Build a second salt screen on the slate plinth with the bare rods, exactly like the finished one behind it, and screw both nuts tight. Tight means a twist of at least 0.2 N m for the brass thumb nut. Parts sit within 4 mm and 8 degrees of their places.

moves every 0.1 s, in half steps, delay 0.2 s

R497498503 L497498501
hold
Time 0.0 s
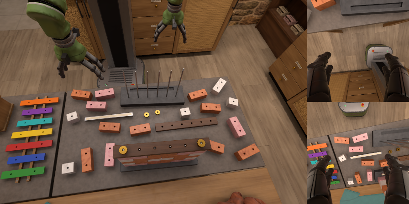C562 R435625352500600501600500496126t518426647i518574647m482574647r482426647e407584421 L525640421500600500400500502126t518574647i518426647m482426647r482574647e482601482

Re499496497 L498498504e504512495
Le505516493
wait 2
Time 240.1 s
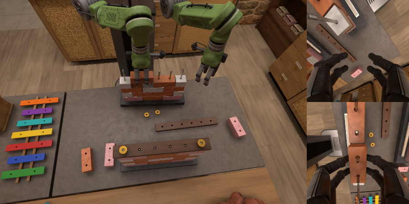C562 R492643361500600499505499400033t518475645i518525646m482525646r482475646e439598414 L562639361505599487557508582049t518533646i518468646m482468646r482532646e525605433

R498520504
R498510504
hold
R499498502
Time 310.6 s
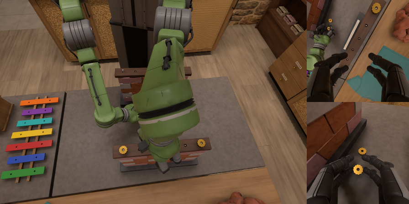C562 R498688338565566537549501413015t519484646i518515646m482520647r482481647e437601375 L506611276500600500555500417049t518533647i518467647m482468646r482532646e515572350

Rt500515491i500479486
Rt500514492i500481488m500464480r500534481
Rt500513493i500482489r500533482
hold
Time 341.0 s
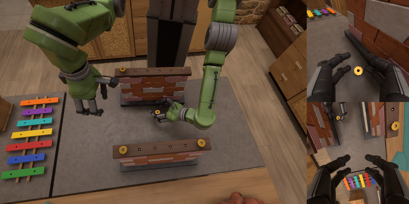C562 R459611312501600500490500400034t519475647i518525646m482526647r482474647e467574385 L510684342428555543550499586035t518526647i518475647m482475647r482525647e563600373

hold
hold
hold
L500500502
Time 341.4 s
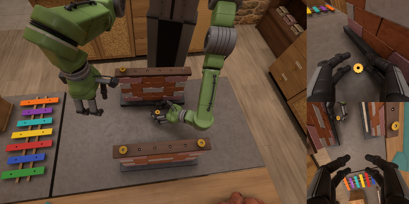C562 R459611312501600500490500400034t519475647i518525646m482526647r482474647e467574385 L510688342428555542550499586035t518526647i518475647m482475647r482525647e563601372

Lt500497500i500503500m500503500r500497500
Lt500492500i500509500m500509500r500491500
Lt500496500i500503500m500503500r500497500
Lt500492497i500512496m500512496r500488496
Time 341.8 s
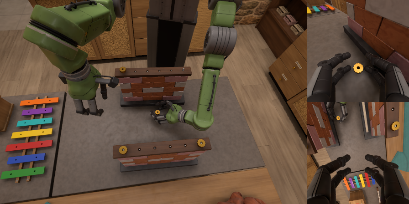C562 R459611312501600500490500400034t519475647i518525646m482526647r482474647e467574385 L510688342428555542550499586032t518524647i518476647m482476647r482524647e563601372

Lt500483493i500525489m500526489r500474489
Lt500475487i500536480m500538479r500462479
Lt500480489i500529483m500539478r500462478
Lt500486492i500520488m500538478
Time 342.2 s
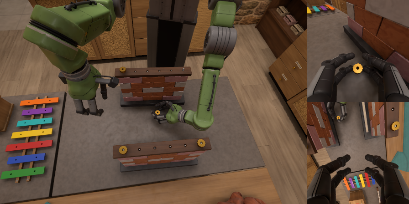C562 R459611312501600500490500400034t519475647i518525646m482526647r482474647e467574385 L510688342428555542550499587000t518509642i518495640m482482646r482518646e563601372

hold
hold
hold
Lt500485492
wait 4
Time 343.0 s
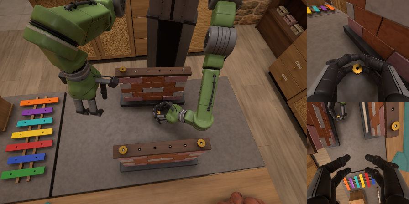C562 R459611312501600500490500400034t519475647i518525646m482526647r482474647e467574385 L510688342428555542550499587000t518508642i518498640m482482646r482517645e563601372

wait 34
L500496502
L500488502
L502480502e502500517
L502468502e504502526
L500456502e504500530
L498438502500500500500e504496536
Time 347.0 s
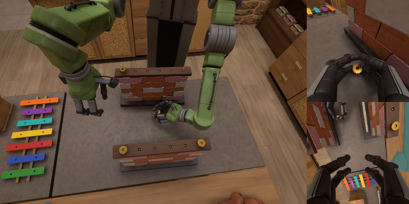C562 R459611312501600500490500400034t519475647i518525646m482526647r482474647e467574385 L510684342428556542550499587000t518508642i518498640m482482646r482517645e564601376

L497422503
L497408503
L499400504
L499394504
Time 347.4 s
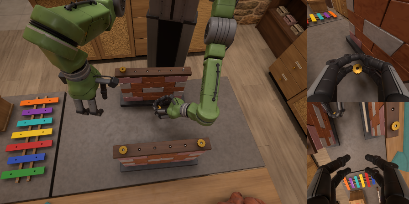C562 R459611312501600500490500400034t519475647i518525646m482526647r482474647e467574385 L510668342428556541550500587000t518508642i518498640m482482646r482517645e565598384

L500392502e503476523
L500392502e503488521
L500392500e503488513
L502388500e501484506
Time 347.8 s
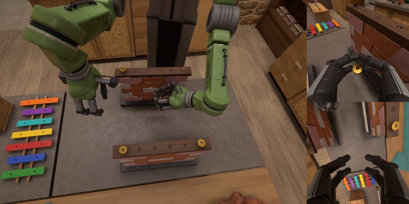C562 R459611312501600500490500400034t519475647i518525646m482526647r482474647e467574385 L510646342428556541549500587000t518508642i518498640m482482646r482517645e566592391

L502394500e500484500
L500410502e499486496
L500428502e499490494
L500436502e498492491
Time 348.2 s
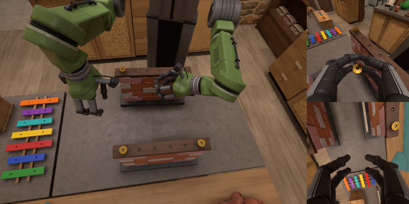C562 R459611312501600500490500400034t519475647i518525646m482526647r482474647e467574385 L510624342428556541549500587000t518508642i518498640m482482646r482517645e566589393

L500440502e498490489
L500462502e498492491
L500486502
hold
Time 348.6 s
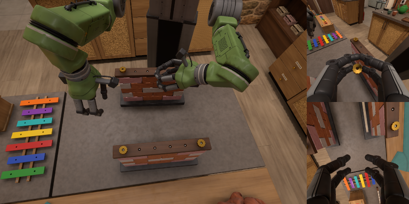C562 R459611312501600500490500400034t519475647i518525646m482526647r482474647e467574385 L510612342428556541550500587000t518508642i518498640m482482646r482517645e566587392

hold
hold
hold
hold
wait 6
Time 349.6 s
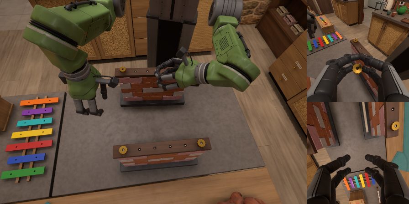C562 R459611312501600500490500400034t519475647i518525646m482526647r482474647e467574385 L510612342428556542550499587000t518508642i518498640m482482646r482517645e566587392

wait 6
B498500500
B496499500
B495499500
B494498500
B492498500
B491498500
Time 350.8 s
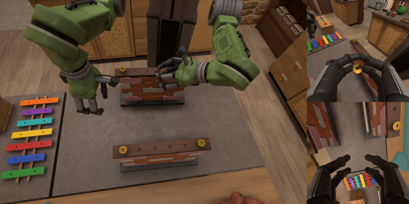C562 R459611314501600500490500400034t519475647i518525646m482526647r482474647e467574387 L510612343428555542550499587000t518508642i518498640m482482646r482517645e566587394

B491498500
B491497500
B490497500
B490497500
